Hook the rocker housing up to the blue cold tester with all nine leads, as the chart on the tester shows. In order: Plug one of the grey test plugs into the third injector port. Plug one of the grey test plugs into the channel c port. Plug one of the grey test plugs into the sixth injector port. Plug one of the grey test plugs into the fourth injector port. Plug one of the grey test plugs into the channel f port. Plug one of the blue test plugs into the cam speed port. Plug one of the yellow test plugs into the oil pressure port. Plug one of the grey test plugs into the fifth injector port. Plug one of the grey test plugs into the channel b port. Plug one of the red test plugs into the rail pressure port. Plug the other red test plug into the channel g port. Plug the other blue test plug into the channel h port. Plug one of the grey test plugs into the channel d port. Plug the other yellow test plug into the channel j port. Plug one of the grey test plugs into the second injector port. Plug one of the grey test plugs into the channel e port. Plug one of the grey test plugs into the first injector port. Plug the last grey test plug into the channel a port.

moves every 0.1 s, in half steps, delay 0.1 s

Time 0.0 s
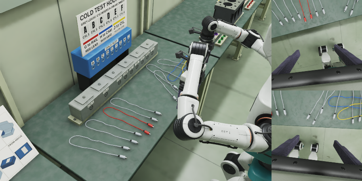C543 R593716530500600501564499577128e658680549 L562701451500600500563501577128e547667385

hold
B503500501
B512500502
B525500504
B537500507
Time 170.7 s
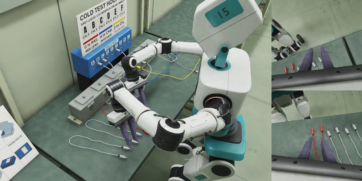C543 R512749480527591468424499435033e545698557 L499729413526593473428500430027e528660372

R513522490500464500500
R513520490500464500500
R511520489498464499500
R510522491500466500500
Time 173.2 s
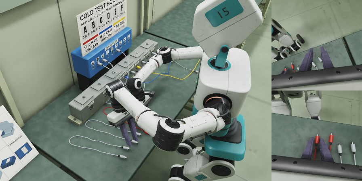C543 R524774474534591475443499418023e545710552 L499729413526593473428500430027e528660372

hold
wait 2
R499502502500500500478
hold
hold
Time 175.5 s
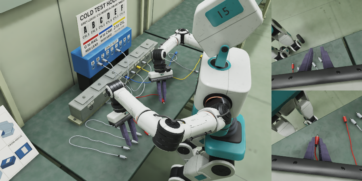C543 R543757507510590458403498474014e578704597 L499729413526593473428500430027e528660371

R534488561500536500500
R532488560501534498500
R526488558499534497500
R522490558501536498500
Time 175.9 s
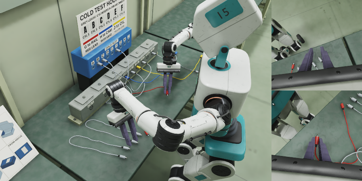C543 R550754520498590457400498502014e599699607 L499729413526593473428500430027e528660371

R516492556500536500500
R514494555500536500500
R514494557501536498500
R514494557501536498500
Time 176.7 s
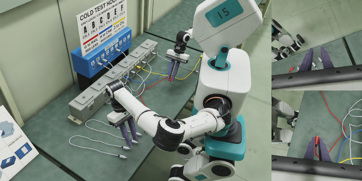C543 R557750546476590464416499554014e638689607 L499729413526593473428500430027e528660372

R513494559500536500500
R512494561502536501500
R511494558503536499500e552488473
R511494558501536498500e547492474
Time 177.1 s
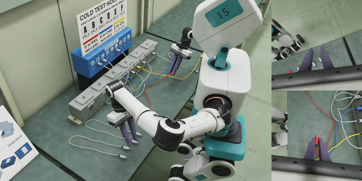C543 R560749561466590474437499577014e656683599 L499729413526593473428500430027e528660372

R513494559500536500500e546490471
R512494555500536500500
R505496552500536500500
R498500549501536498500
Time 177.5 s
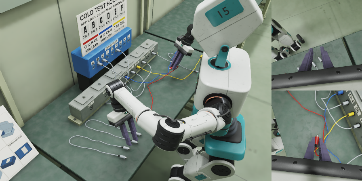C543 R562747572460590482457499590014e663681595 L499729413526593473428500430027e528659372

R489502543503536499500
R481504537502536501500
R477504536500536500500
R477504536500536500500
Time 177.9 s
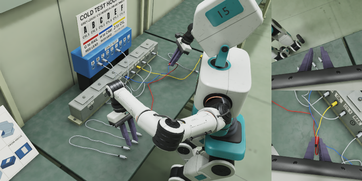C543 R560748582457590496487499599014e662680595 L499729413526593473428500430027e528659372

R477506536502536501500
R477506536502536501500
R479506537500536500500
R479506537500536500500
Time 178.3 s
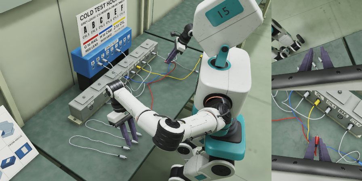C543 R555749590458590506512498599014e658681598 L499729413526593473428500430027e528659372

R477508536500538500500
R472512536500536500500
R459522542502534501500
R445532545502532501500
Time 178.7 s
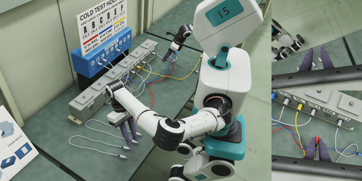C543 R550751598461590517539499592014e649683603 L499729413526593473428500430027e528659372

R436536547500524500500
R433532548500516500500
R446522538502510501500
R464512524
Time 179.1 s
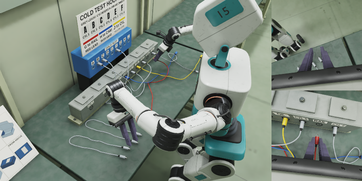C543 R537758608465591524555499583014e633690608 L499729413526593473428500430027e528659372

R482504512
hold
hold
hold
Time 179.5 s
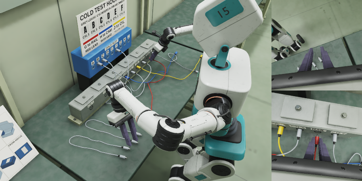C543 R532760612465590526557498582014e629692609 L499729413526593473428500430027e528659372

hold
R497498503499500502500
R491496505501500503500
R491496505
R491498505
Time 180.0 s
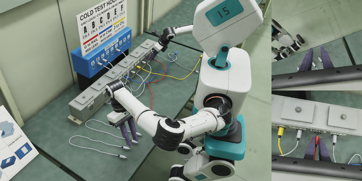C543 R531760612464590526557499582014e629692609 L499729413526593473428500430027e528659372

R494498504
R495500502
R494498504
R494498504
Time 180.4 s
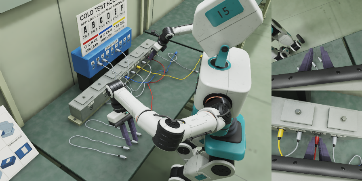C543 R530760613465590526557499582014e627693609 L499729413526593473428500430027e528659372

R493500506501500503500
R493500506
hold
hold
R493500506
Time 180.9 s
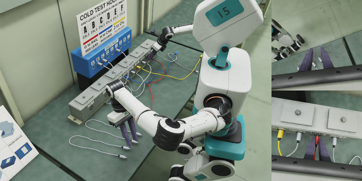C543 R529760613464590526557499582014e627693609 L499729413526593473428500430027e528659372

R491500507
R488500508
R485498509
R485498511
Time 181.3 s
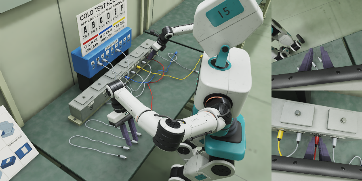C543 R529760614465590526557499582014e626693609 L500729413526593473428500430027e528659372

hold
hold
hold
R494498504
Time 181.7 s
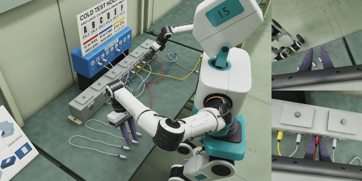C543 R528760614465590526557499582014e625693609 L500729413526593473428500430027e528659372

R499498502
R503498499
R505498498
R506496496
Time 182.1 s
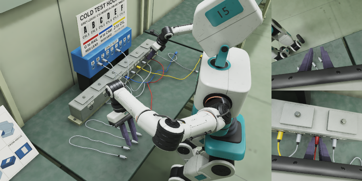C543 R528760614464589526557499582014e626693609 L499729413526593473428500430027e528659372

hold
hold
R506496496500500500515
R506496496500500500513
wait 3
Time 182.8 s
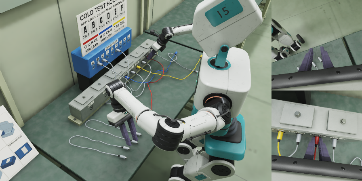C543 R528760614463589526557499582014e627693609 L499729413526593473428500430027e528659372

hold
hold
hold
hold
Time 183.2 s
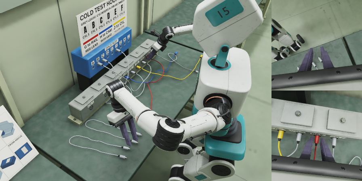C543 R529759614463589526557499582027e627693609 L499729413526593473428500430027e528659372

R509480493
R519458484498498499500
R522442466500492500500
R521438448501482498500
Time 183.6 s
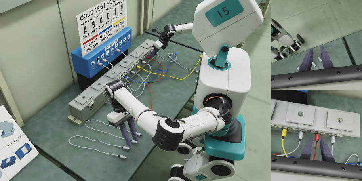C543 R532753611463589526556499583027e629691609 L499729413526593473428500430027e528659372

R513452430501472498500
R507470419498466499500
R500480414498464499500
R498482413501464498500
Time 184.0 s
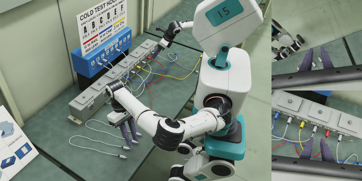C543 R534743595459589517537499593027e633689608 L499729413526593473428500430027e528659372

R498484413500462500500
R500484414498462499500
R498482413498462499500
R495484416498462499505
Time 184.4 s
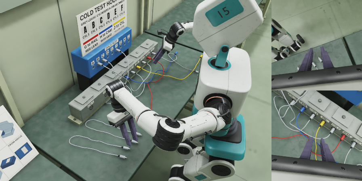C543 R534739576456590505509498600027e629690609 L499729413526593473428500430027e528659372

R495492421498464499500
R494502424500464500500
R494514429500462500497e464506503
R494522431497462501500
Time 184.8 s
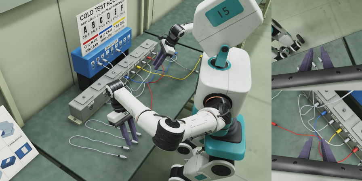C543 R532739558456590493480498598032e620693610 L499729413526593473428500430027e528659372

R493522432497462501500
R493522432498462499500
R492522434499464502500
R492522434499464502500
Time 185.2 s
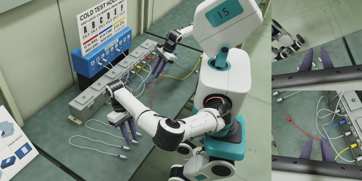C543 R531744543460590480453499588029e611695609 L499729413526593473428500430027e528660372

R493522437497464501500
R491524436497464501504
R492522434499462502500
R494520435500462500500
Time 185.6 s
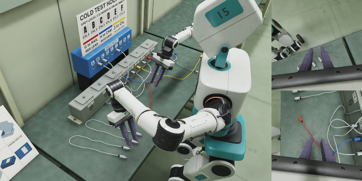C543 R529749528467589468430499572029e600700607 L499729413526593473428500430027e528660372

R495520433500464500500e444514479
R494522435499464502500
R494524435497464501500
R496526436497464501500
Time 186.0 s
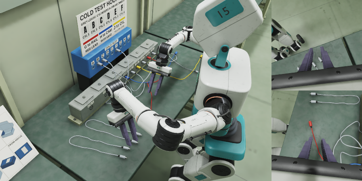C543 R527754512479589459411500546033e584705601 L499729413526593473428500430027e528659372

R493522437499464502500
R496522440499464502503
R497518454499472502500
R499510471499484502500
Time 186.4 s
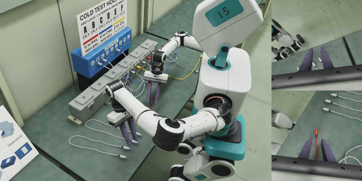C543 R527759500488588455403499523033e575709594 L499729413526593473428500430027e528659372

R499504487500492500500
R500502496500498500496
hold
hold
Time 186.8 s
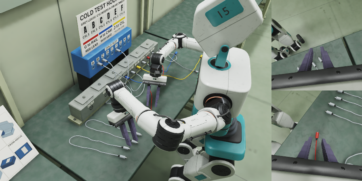C543 R526760497490588454402499518034e572710592 L499729413526593473428500430027e528659372

hold
hold
R498512495500500500490
R496524488
R496534483
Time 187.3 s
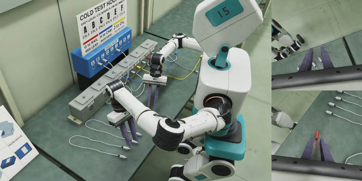C543 R526761497490588454402499518022e572710591 L499729413526593473428500430027e528659372

R492542482500498500500
R494546478
R496544479
R498534484e493512491
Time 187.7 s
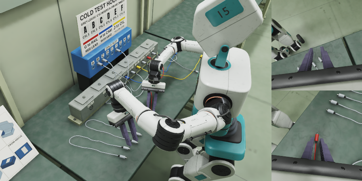C543 R525770493491588454401499517022e570715588 L499729413526593473428500430027e528659372

R498522488
R498510495
hold
hold
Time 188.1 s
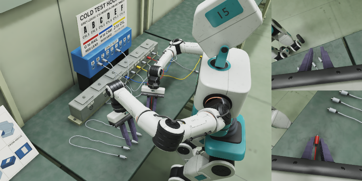C543 R524775490491588454402499517022e568717586 L499729413526593473428500430027e528660372

R500500500500500500478
hold
hold
hold
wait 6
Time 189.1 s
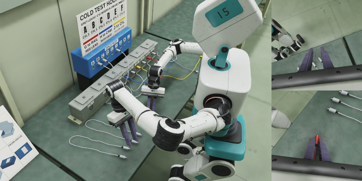C543 R524775490491588454402499517013e568717586 L499729413526593473428500430027e528660372

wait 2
R499478502500504500500
R499454508500508500500
R496434520500516500500
R494426532498524499500
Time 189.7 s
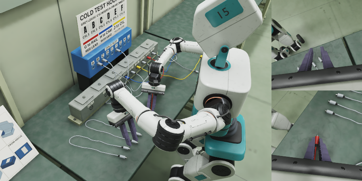C543 R524766492487588455403499524013e569713588 L499729413526593473428500430027e528660372

R494432543498528499500
R492442551500532500500
R492446553501534498500
R490448552500534500500
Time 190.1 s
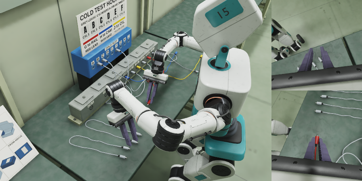C543 R522754502478588458410499544013e573708593 L499729413526593473428500430027e528660372

R492450553500534500500
R493450555500536500500
R493450555501536498500
R492450553501534498500
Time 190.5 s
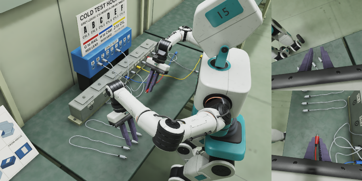C543 R521742514467588465426499567013e580702599 L499729413526593473428500430027e528660372

R492448553500534500500e522464515
R493448553500536500500
R495452554500536500500
R493456555502534501500
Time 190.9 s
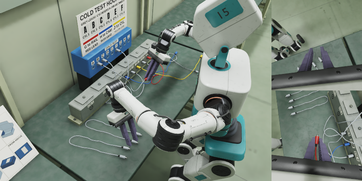C543 R519731526459588475446499584013e585695603 L499729413526593473428500430027e528660372

R489466554501534498500
R485474552501534498500
R481482553500536500500
R481488553500536500500
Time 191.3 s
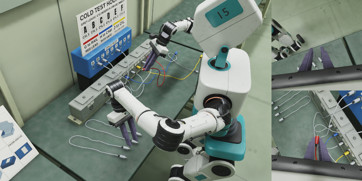C543 R517724538455588486470499595013e588690604 L499729413526593473428500430027e528660372

R482490551502534501500
R482488549502534501500
R480488550500536500500
R481488553500536500500
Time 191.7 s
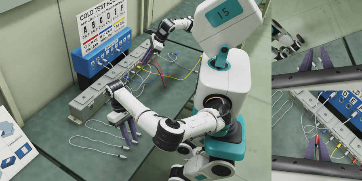C543 R513721549453588499497499600013e589689604 L499729413526593473428500430027e528660372

R481488553502536501500
R483488552502534501500
R483488552500534500500
R483488553500536500500e494486498
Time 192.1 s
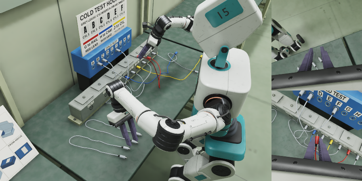C543 R509718561454588512524499597013e587687604 L499729413526593473428500430027e528660372

R478490556500536500500
R472494560502534501500
R459510563502528501500
R446520564500520500500
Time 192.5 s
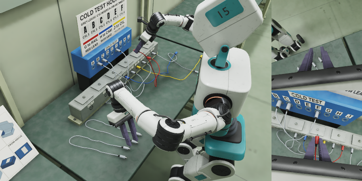C543 R503717574459588524548499588013e585685603 L499729413526593473428500430027e528660372

R441528560500514500500
R440526553502508501500
R449518540501504503500
R464510524
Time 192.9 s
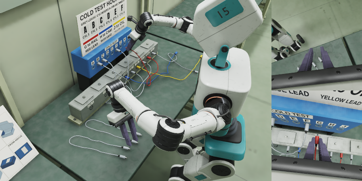C543 R491722587463589527557499582013e580687600 L499729413526593473428500430027e528660372

R482504512
hold
hold
hold
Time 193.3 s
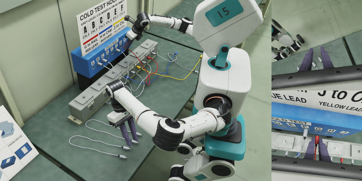C543 R487723589462588527557499582013e578688599 L499729413526593473428500430027e528660372

hold
hold
hold
hold
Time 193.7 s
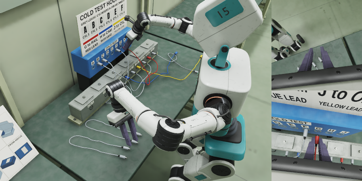C543 R487723589462588527557499582013e578688599 L499729413526593473428500430027e528660372

hold
hold
hold
hold
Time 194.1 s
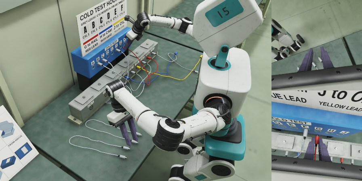C543 R487723589462588527557499582013e578688599 L499729413526593473428500430027e528660372

hold
hold
hold
hold
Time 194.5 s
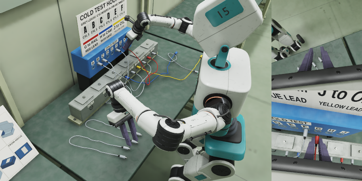C543 R487723589462588527557499582013e578688599 L499729413526593473428500430027e528660372

R493498501501500498500
R488498504499500497500
R490498504
R491498505
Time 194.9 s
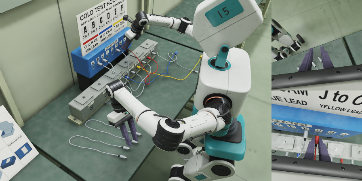C543 R486723589463589527557499582013e577688598 L499729413526593473428500430027e528660372

R492498503
R492498503
R494500504
R493500501
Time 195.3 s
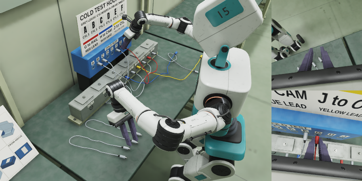C543 R484723590463589527557499582014e576687598 L499729413526593473428500430027e528660372

R492500503
R492500503
R492500503
hold
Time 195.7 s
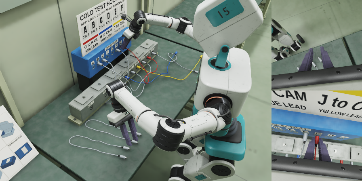C543 R484723591463589527557499582014e575687597 L500729413526593473428500430027e528660372

hold
hold
hold
hold
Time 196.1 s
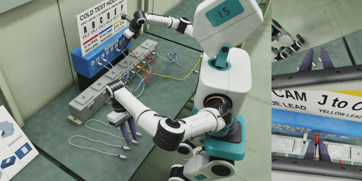C543 R484723591464589527557499582014e575687597 L500729413526593473428500430027e528660372

R490498504
R487498506
R486498507
R486498507
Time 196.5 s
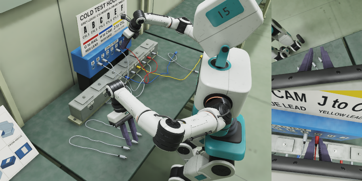C543 R484723591464590526557498582014e574687597 L500729413526593473428500430027e528660372

R486498507
R487498506
hold
hold
R493498501
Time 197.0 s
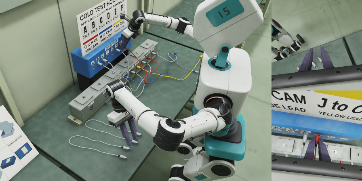C543 R483723591464590526557498582014e574687596 L500729413526593473428500430027e528660372

R496498499
R500498496e510494506
R502498494
R505498493
